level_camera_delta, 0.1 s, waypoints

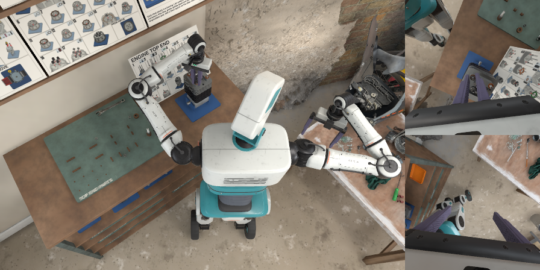R 569 1286 634, -10 98 -18, 87 0 -49, 128. L -6 1204 894, 0 100 0, -95 0 32, 18. Base. Camera 1465, 2 89 45, 100 -2 0

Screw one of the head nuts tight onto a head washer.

R501500499500501500500 L500500500499448500500 B500500500
